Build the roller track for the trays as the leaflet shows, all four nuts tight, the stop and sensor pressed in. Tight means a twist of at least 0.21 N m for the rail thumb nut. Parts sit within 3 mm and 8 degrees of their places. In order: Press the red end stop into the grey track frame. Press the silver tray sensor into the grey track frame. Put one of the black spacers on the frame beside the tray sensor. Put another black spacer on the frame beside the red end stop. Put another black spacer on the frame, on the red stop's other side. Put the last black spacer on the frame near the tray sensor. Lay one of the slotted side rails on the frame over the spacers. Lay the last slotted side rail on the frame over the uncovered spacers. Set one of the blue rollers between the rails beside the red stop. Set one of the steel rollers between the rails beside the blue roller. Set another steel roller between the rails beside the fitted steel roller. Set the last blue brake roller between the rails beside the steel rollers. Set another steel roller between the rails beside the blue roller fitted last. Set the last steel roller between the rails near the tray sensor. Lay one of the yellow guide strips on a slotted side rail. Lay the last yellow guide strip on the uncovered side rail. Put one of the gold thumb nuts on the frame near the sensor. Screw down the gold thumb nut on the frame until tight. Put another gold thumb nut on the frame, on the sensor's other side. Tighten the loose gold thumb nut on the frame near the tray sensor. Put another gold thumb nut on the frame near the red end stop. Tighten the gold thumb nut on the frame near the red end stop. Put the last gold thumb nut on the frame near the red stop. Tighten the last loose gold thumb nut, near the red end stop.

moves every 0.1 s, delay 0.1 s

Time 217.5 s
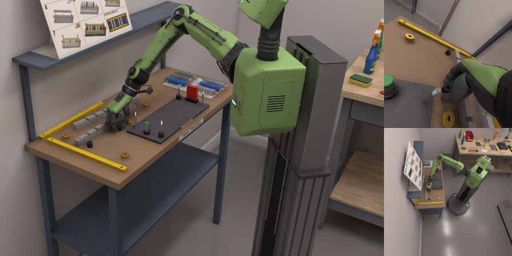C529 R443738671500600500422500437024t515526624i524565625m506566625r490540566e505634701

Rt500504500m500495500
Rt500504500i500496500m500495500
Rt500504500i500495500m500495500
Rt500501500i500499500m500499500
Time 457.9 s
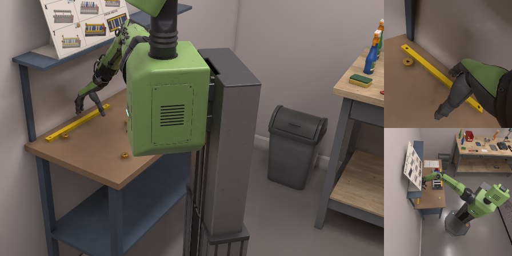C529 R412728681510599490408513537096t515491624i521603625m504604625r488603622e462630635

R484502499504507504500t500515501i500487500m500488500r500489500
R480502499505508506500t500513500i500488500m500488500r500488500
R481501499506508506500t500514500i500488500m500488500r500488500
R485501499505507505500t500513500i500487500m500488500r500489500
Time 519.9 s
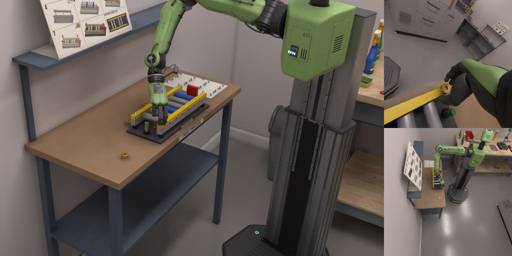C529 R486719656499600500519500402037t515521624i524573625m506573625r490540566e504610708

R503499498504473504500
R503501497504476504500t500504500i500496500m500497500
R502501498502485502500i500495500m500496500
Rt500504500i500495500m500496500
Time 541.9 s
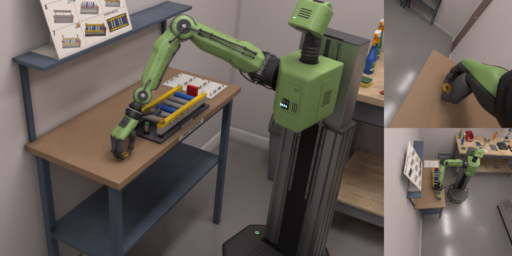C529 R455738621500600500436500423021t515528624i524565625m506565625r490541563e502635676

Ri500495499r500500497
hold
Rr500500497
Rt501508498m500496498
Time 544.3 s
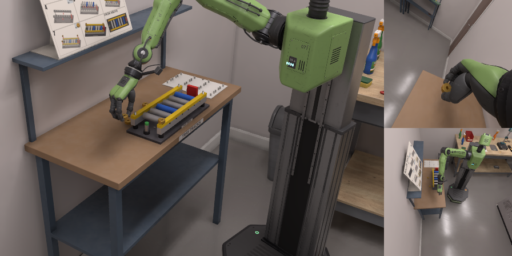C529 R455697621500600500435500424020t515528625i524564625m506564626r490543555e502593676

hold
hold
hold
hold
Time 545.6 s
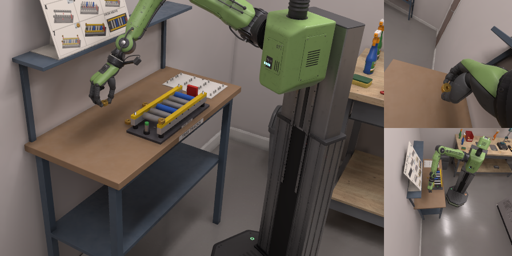C529 R431697648501600500419500442020t515528625i524564625m506564626r490543555e490594689

B514500481
R502498499
hold
hold
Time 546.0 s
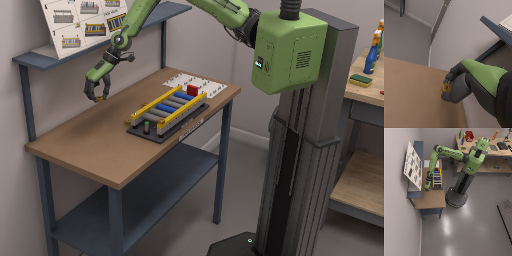C529 R429696652500600500417500445020t515528625i524564625m506564626r490543555e489594691

R500500499
hold
hold
hold
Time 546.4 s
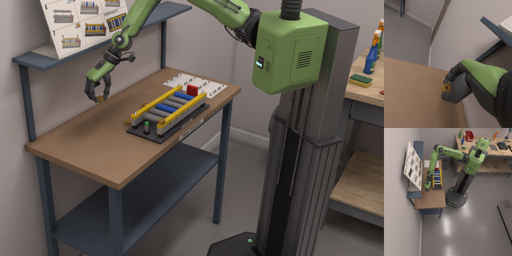C529 R428697651501600500417500445020t515528625i524564625m506564626r490543555e489593691

R507498502501495500500
R512498504501489499500
R517499507501484498500
R520500508500482498500
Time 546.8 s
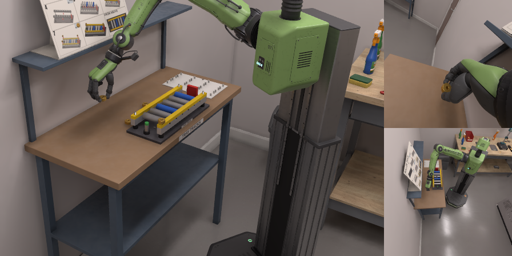C529 R433696653502600501426502433020t515528625i524564625m506564626r490543555e491594696

R522503508500481499500
R523507507500481500500
R526514509500481502500
R529521512498482504500
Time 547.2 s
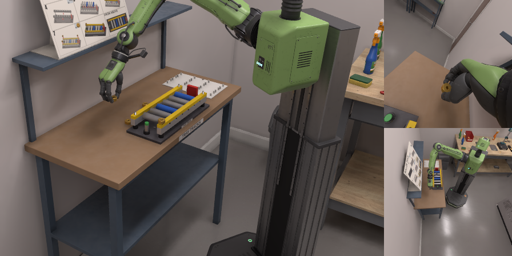C529 R443699656501600502447502415020t515528625i524564625m506564626r490543555e494598706

R530526516497483506500
R527528520497483507500
R517522522498482504500t500510497i499495499m501495498
R508514522500482499500
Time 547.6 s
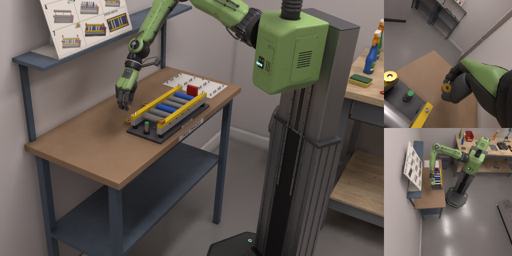C529 R454710663492600497471495405020t515528625i524564625m506564626r490543555e500610719

R501506521502483496500
R499502519503485496500
R498500515503489497500
R499500511502493497500
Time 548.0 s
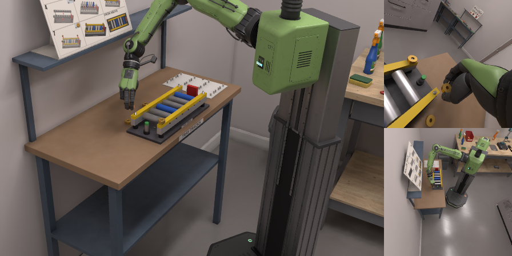C529 R455712672498600498492498400020t514528624i524564626m507564626r490543555e498610717

R500503507502496498500
R499504504502498500500
R499503501
R500501500
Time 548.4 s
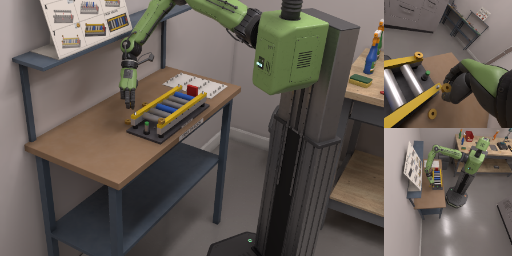C529 R455713674499600500496500400020t514528624i524564626m507564626r490543555e497611716

R501500500501500500500
hold
hold
R504500498499499500500
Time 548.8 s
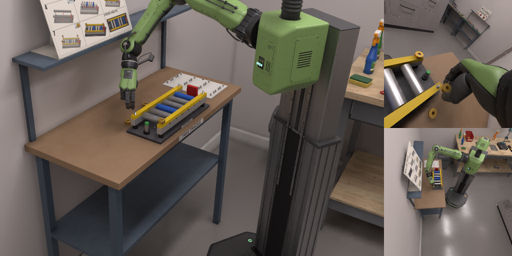C529 R455713674499600501496501400020t514528624i524564626m507564626r490543555e497611715

R509501496498498499500t502510498
R510501495498498499500
R508501496499498499500
R505500498
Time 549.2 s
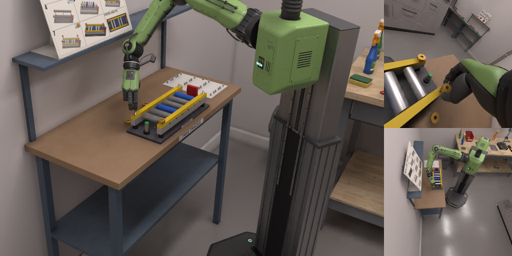C529 R458714672500600498499498400021t515528624i524564626m507564625r490543555e497611716

R502500499
hold
hold
hold
R500504500e501506501
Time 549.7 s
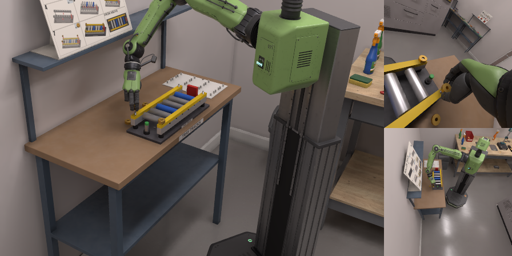C529 R459714672501600499499499400021t515528624i524564626m507564625r490543555e497611716

R500511499e501512501
R500514499e500515501
R499510500e500511500
hold
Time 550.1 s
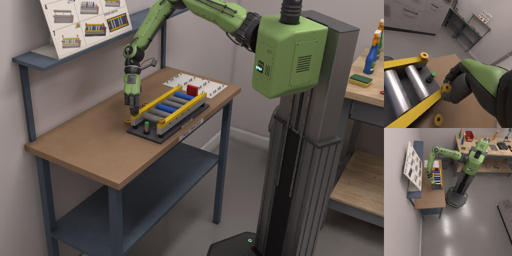C529 R459719672501600498499498400020t515528624i524564626m507564625r490543555e497616716

hold
hold
R500501500
hold
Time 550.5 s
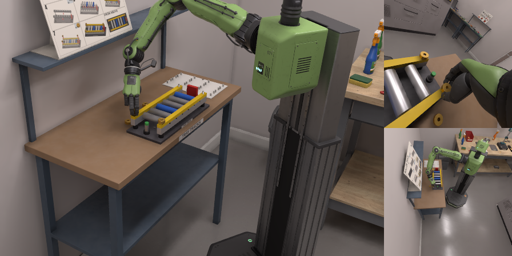C529 R459719672501600498499498400020t515528624i524564626m507564625r490543555e497616716

Rt501505499i499497499m499497499
Rt500501500i500499500m500499500
Rt500499500i500501500m500501500
Rt500498500i500503500m501503500
Rt500496500i500504500m500504500
Rt500493500i500507500m500508500r500499502
Ri500506500r500498506
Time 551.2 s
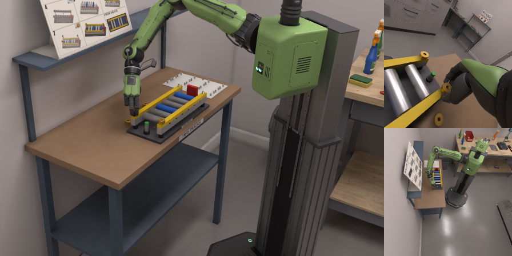C529 R459719672501600498499498400031t515523625i524570626m507569626r490543556e497616716

Rt500497500r500497507
Rr500498506
Rr500499504
R497500499500501501500r500500503
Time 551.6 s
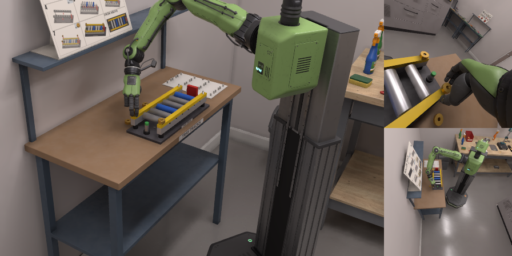C529 R459719672501600498499498400038t515520625i524573626m507574626r490540564e497616716

R490499498503505503500
R485498497505508504500t500503499i500498499m499498499
R485498497504508503500t500508499i499496499m499496499r500500499
R493500495502506502500t500502500i500499500m500499500r500500501
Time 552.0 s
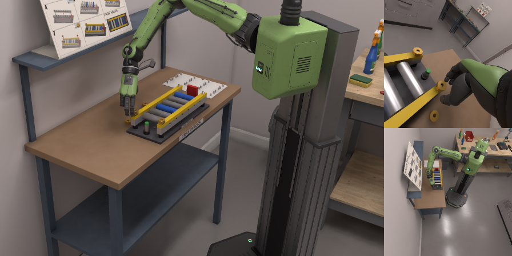C529 R454718671497600504490503401033t515523624i524571625m506572625r490540565e496614714

R504500492500501501500t500504500i500498500m500498500r500500499
R517500492498494498500t500499500i500501500m500500501r500500501
R526501497495486495500t500504499i500498499m500498499r500500499
R529501503494483493500t502501500i500500501m500499500r500500501
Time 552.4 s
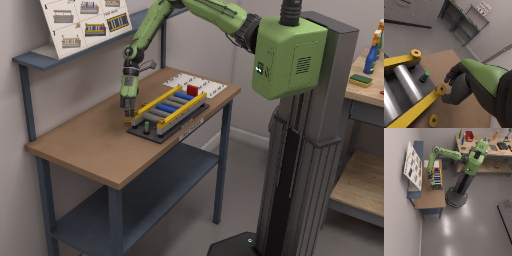C529 R458719669498600501498501400034t508521624i524570625m506570625r490540565e496614714

R526501509494484492500t507509499i500498500m500498499r500500499
R515499512496489494500t507516498i499496499m500497499r500500497
R498499513499497498500t502500500i500499500m500500501r500500501
R484500510502505502500t500495501m500501501r500500502
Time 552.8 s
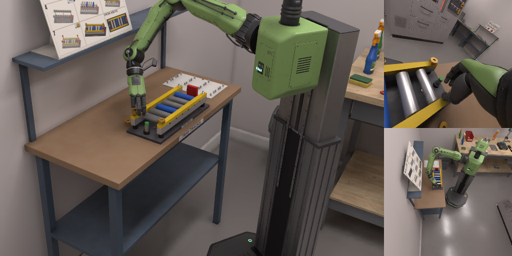C529 R464719673506600495513494401022t515531623i523567625m506568624r490540564e497617716

R475500504504512506500
R472499497506516507500
R476499491507517507500m499494498
R486500487505513505500
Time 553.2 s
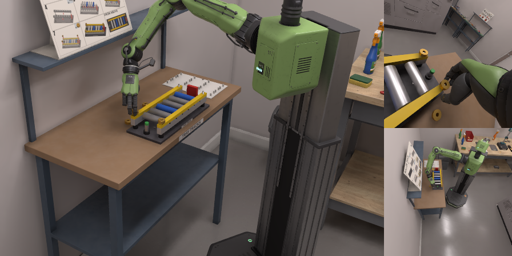C529 R454718673498600503493503400030t515524624i524571626m506570625r490540566e496615715

R502501486501505502500
R516500489498495499500m500500501
R526500496495486495500
R528501503493482493500
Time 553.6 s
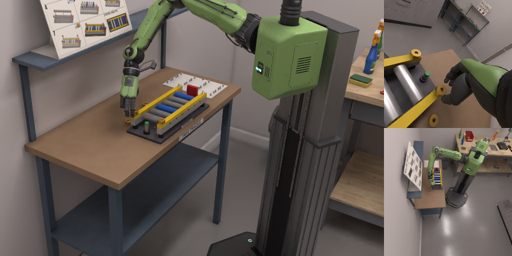C529 R458719669498600501498501400034t509519624i524569625m506569626r490540566e496614714

R525501509493484492500t507506500
R514499512496489494500t507509500
R498499513499497498500t502503500
R484500511502505502500
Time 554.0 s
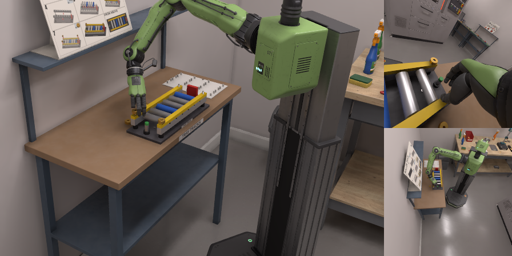C529 R464719673506600495513494401028t516526624i524569625m506569626r490540566e497617716

R475500505504512505500t499499500
R472500497506517507500t499499500m500497499
R475500490507517507500m500493498
R485500487505512505500m500498499
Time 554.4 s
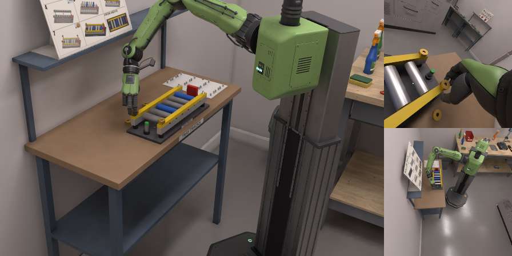C529 R454718673497600503493503400030t515525625i524571626m506569626r490540566e496615715

R502500486501504502500
R516500489498495499500m500501500
R526500496495487495500
R529501503493483492500
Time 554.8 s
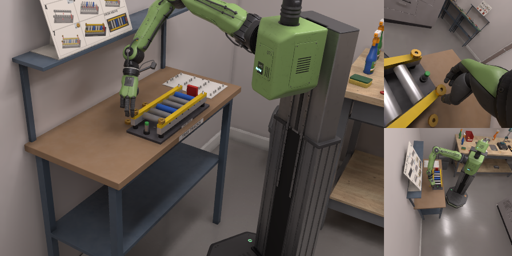C529 R458719669498600501498501400034t509520625i524569625m506569625r490540566e496614714

R525501509493483492500t507505500
R513499512496489494500t507508499
R498499513499497498500t502503500
R485500511502505502500t500501500
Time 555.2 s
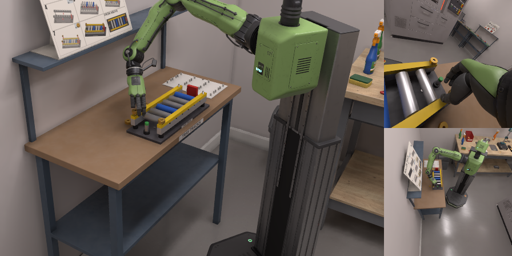C529 R464719673506600495513494401029t516525624i524569625m506569625r490540566e497617716

R475500505505513506500t499499500
R472499497507517508500
R476499490507517507500m499493499
R486500487505512505500
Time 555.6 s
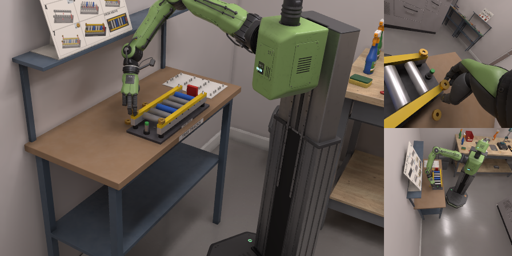C529 R454718673498600503493503400030t515524624i524571626m506570625r490540566e496615715

R502500486501504502500m500499500
R516500489497495499500m500501500
R526501496495487495500
R528501503494483493500
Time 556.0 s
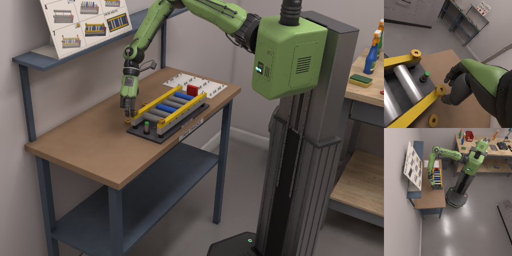C529 R458719669498600501497501400034t509519624i524569625m506569625r490540566e496614714

R525501509494483492500t507506500
R514499512495489494500t506508500
R498499513498497498500t502503500
R484500511502505502500t499500500
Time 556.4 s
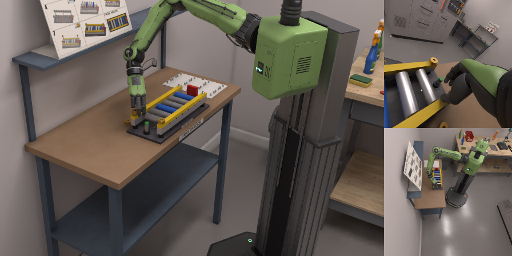C529 R464719673505600494513494401029t516525625i524569625m506570626r490540566e497617716

R475500505505512505500
R472500497506516507500m500497499
R475500490507517507500m500493498
R485500487505513505500
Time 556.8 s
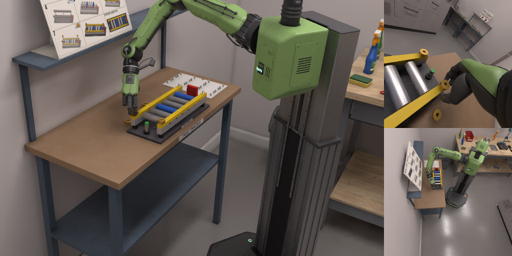C529 R454719673498600503493502400030t515525624i524571626m506570625r490540566e496615715

R502500486501505502500
R517500489498495499500m500501500
R527500496495486496500
R529500503494483493500
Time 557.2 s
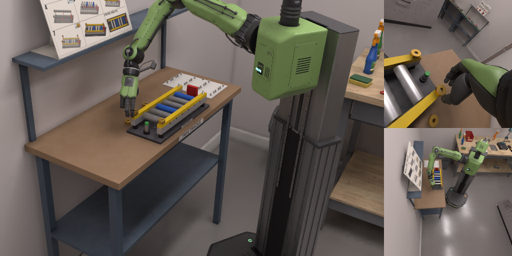C529 R458719669498600501498501400034t508520624i524569625m507570625r490540566e496614714

R525500509494484492500t508505500
R517499510495488493500t508508499
R507499506t502503500
R502500502500498499500
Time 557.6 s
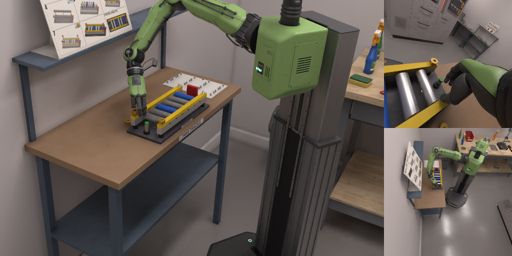C529 R466719671507600494514493401029t517525624i524569625m507570625r490540566e497617716

Rt499499500
hold
R497499502500501500500
R490499507501503501500t499500500
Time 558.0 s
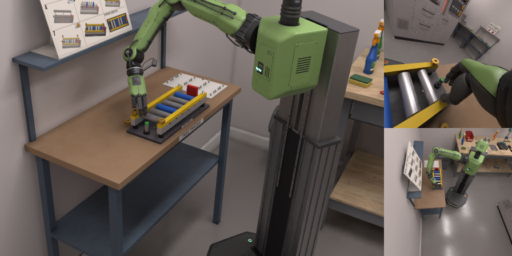C529 R466719672507600494515493401030t516524624i524569625m507570625r490540566e496616715

R482500508503507503500
R475500504505513505500
R472499497506516507500m499497500
R475499491506517507500m499493499
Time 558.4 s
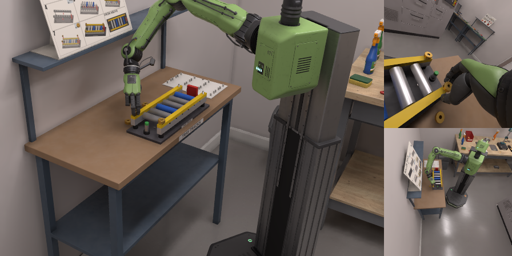C529 R457718674501600500499500400033t515524624i525574626m507571625r490540566e496615715

R486500487505513505500m500497500
R502500485502504502500m500499500
R516500489498494499500m500501500
R526500496494486495500
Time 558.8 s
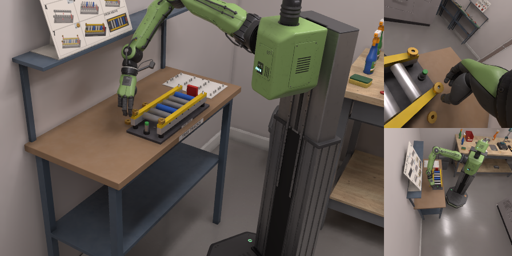C529 R455718669497600504492504400030t513523624i524569625m506569625r490540566e495613713

R528501503493483493500t502501500
R525501510494484492500t508505500
R515499512496489494500t508509500
R499499513499497498500t502504500
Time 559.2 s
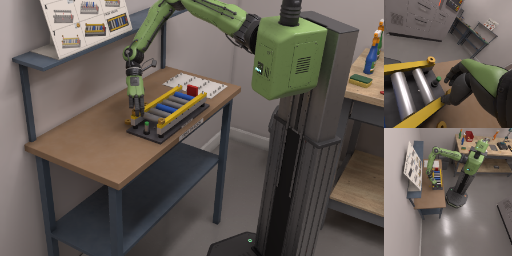C529 R465718671506600495513494401030t516524625i524569625m506570625r490540566e496616715

R485500511502505502500t499500500
R475500505505513506500
R472499497506517508500
R475499490507517507500m499493499
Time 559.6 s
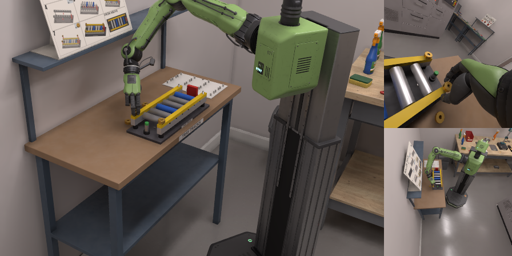C529 R457718674500600500499500400033t515524625i525574626m506571626r490540566e497615715

R485500487505512504500
R502500485501504501500m500499500
R516500489498495499500m500501500
R526500496495487496500
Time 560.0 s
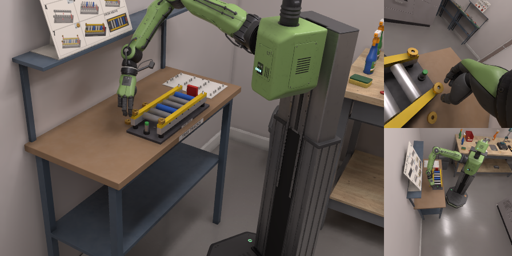C529 R455718669498600504492503400030t513523625i524569625m506569625r490540566e496613713

R529501504493483493500
R525501510493483492500t507505500
R514500512496488494500t508509499
R498500513499497498500t502503500
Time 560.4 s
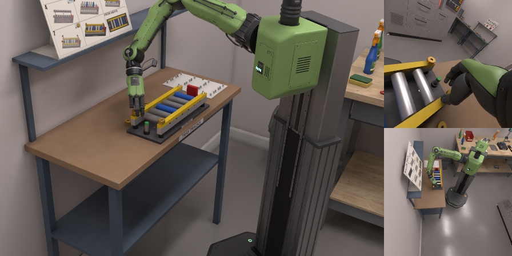C529 R465718671506600495514495401030t516524624i524569625m506570625r490540566e496616715

R484500510502505502500
R475500504504513505500t499499500
R472499497506517507500t499499500m500497499
R475500491507517507500m500493499
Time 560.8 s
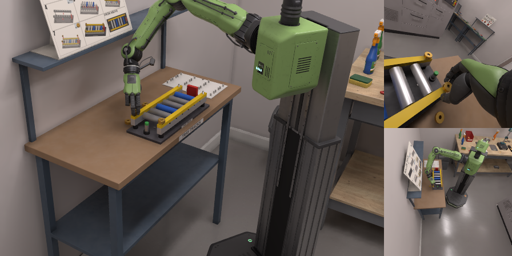C529 R457718674501600500499500400032t516525624i525574626m506571626r490540566e496615715

R485500487505512505500m500498499
R502500485501504502500
R516500489497495499500m500501500
R526500496495487495500
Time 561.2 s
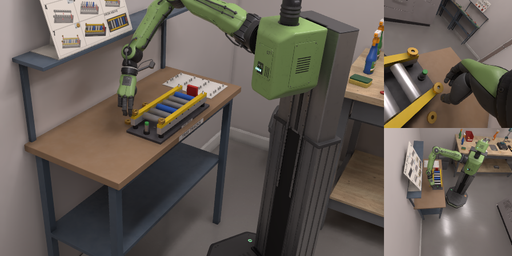C529 R455718669497600503491503400031t513523625i524569625m506569625r490540566e496613714

R528501503493482493500
R525501509494483492500t507505500
R514500512496489494500t507509499
R499499513499497498500t502503499
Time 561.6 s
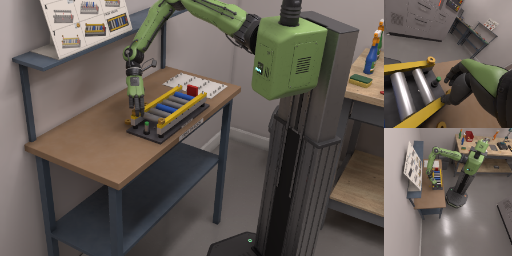C529 R465719671506600495513494401030t516524625i524569625m506569625r490540566e496616715

R485500511502505502500t500501500
R475500505505513506500t499499500
R472499497506517507500
R476499491507517507500m499493498
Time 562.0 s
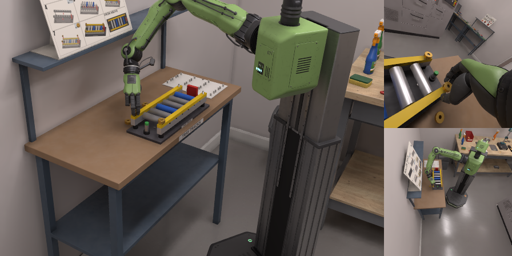C529 R457718674501600500499500400032t516525624i525574626m507571626r490540566e496616715

R486500487505512505500m500498499
R502500486501504502500
R516500489498495499500
R526500496495487495500
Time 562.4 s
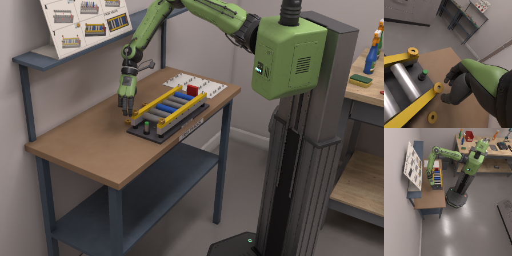C529 R455718669497600504492503400030t513523624i524569625m506569625r490540566e496613713

R528501503493483493500m500500501
R525500509494483492500t507505500
R514499512496488494500t507508500
R498499513499497498500t502503500
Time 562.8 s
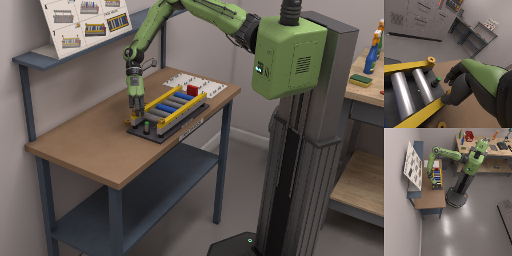C529 R465718671506600495514495401030t516524624i524569625m507569626r490540566e496616715

R485500511502505502500t500501500
R475500505504513506500t499499500
R472500497506517508500t499499500
R476500491507517507500m499494498
